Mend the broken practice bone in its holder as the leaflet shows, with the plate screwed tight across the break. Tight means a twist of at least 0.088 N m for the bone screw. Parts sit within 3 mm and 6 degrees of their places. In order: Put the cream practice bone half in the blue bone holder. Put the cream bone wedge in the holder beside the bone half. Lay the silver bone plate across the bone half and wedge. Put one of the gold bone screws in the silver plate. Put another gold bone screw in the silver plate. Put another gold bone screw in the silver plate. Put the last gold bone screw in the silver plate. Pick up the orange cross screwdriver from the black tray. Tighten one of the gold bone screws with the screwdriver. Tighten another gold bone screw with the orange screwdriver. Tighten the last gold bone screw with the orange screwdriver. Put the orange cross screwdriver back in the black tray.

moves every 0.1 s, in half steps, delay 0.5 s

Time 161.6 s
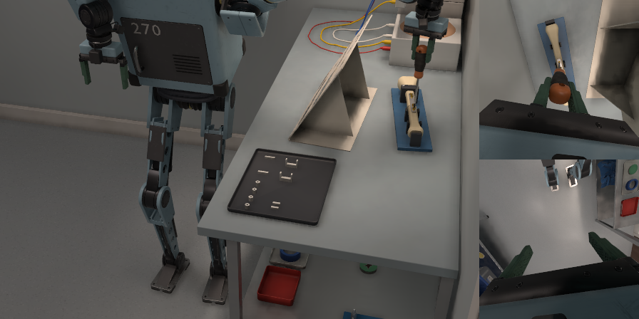C534 R401716680501600499596499471110e377592706 L630707692500600500409500542031e562627663

L498500500500396498500
L498500498500396498500e498512492
L500500498500392500500
L500498498500390500500
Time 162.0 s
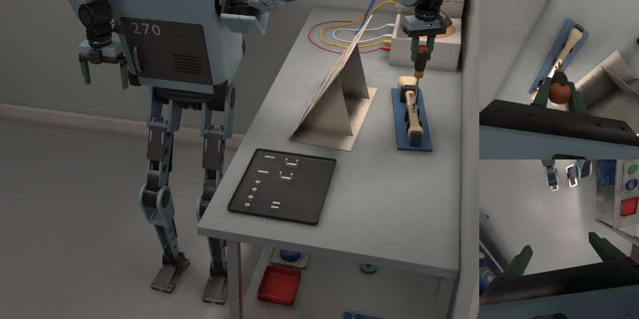C534 R401716680501600499596499471110e377592706 L630707692500600500408500462031e562633659

L500498498500388500500
L500500498500388498500
L502500498500388498500
L502500498500390500500
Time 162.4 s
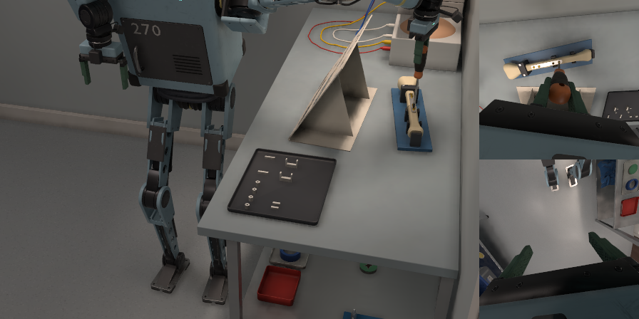C534 R401716681501600499596499471110e377593706 L629707691500600500464500407031e561636657

L502500500500390500500
L502500500500388500500
L500500500500388500500
L500500500500388498500
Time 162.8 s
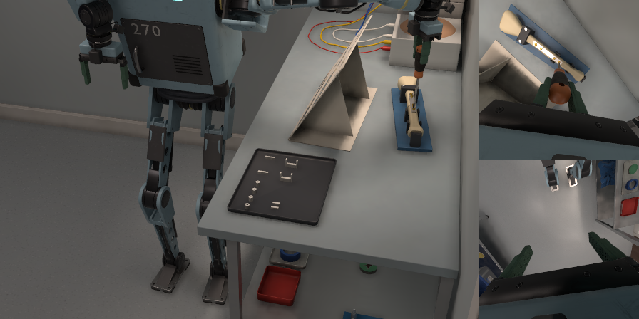C534 R401716680501600499596499471110e377593706 L629707691500600500547500412031e561641655

L502500500500390498500
L502500500500388500500
L502500502500388500500
L502500500500410498500
